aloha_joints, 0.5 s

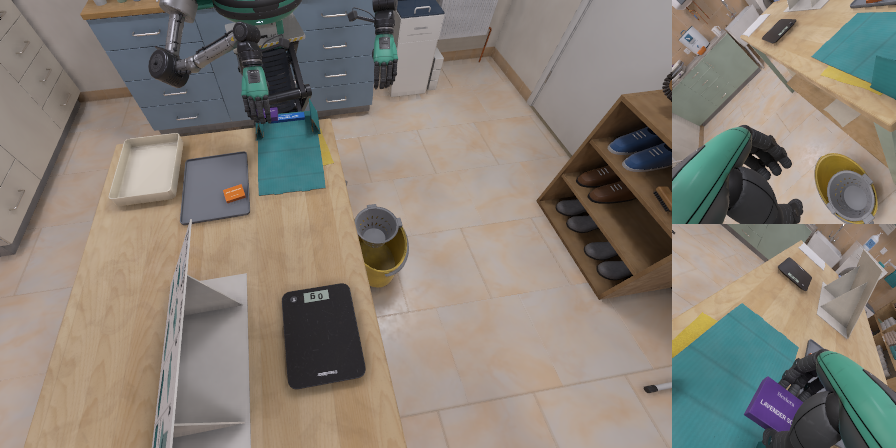R joints 44 34 -47 121 21 -103 64, 467 -114 996, 1 0 -100, 97 -22 1, 44, tips 15 16 124, 21 74 125, 4 74 125, -13 74 122, -28 72 109. L joints 33 84 -36 124 68 -53 23, 441 281 997, 0 0 -100, -94 34 0, 36, tips 15 -21 124, 21 -72 125, 4 -72 125, -13 -73 122, -28 -75 110. Torso joints 316. Base. Camera 1352 -198 1657, -52 18 -83, 35 94 -2
[0.583, 1.461, -0.637, 2.172, 1.195, -0.927, 0.396, 0.38, 0.015, -0.021, 0.124, 0.021, -0.072, 0.125, 0.004, -0.072, 0.125, -0.013, -0.073, 0.122, -0.028, -0.075, 0.110, 0.764, 0.592, -0.816, 2.120, 0.369, -1.804, 1.117, 0.46, 0.015, 0.016, 0.124, 0.021, 0.074, 0.125, 0.004, 0.074, 0.125, -0.013, 0.074, 0.122, -0.028, 0.072, 0.109, 0.316, 0.000, 0.000, 0.000]

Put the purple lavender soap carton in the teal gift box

[0.582, 1.459, -0.638, 2.171, 1.192, -0.926, 0.397, 0.38, 0.015, -0.021, 0.124, 0.021, -0.072, 0.125, 0.004, -0.072, 0.125, -0.013, -0.073, 0.122, -0.028, -0.075, 0.110, 0.759, 0.434, -0.961, 2.101, 0.244, -1.884, 1.223, 0.29, 0.014, 0.027, 0.123, 0.021, 0.069, 0.124, 0.004, 0.071, 0.124, -0.013, 0.072, 0.121, -0.028, 0.072, 0.109, 0.317, 0.000, 0.000, 0.000]
